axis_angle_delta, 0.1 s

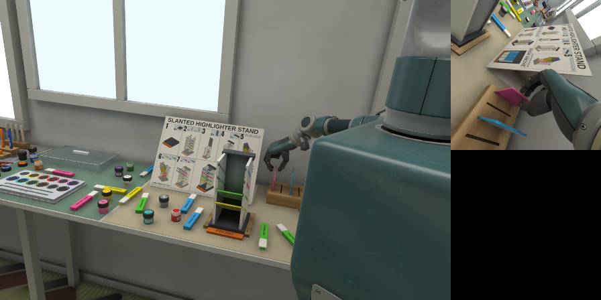R 567 -584 129, 14 -22 -97, 87 49 1, 16, tips 15 32 124, 24 62 125, 6 62 125, -10 41 66, -22 39 60. Base. Camera 0 347 542, 63 -70 -32, -72 -69 8

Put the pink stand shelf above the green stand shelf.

position: 0.0 0.0 -0.9; rotation: -0.77 -0.63 -0.09 0.1; gripper: 1.6; thumb: 0.0 0.0 0.0; index: 0.0 -0.1 -0.1; middle: 0.0 0.0 0.0; ring: 0.0 0.0 0.0; little: 0.1 0.0 0.0
base: 0.0 0.0 0.0
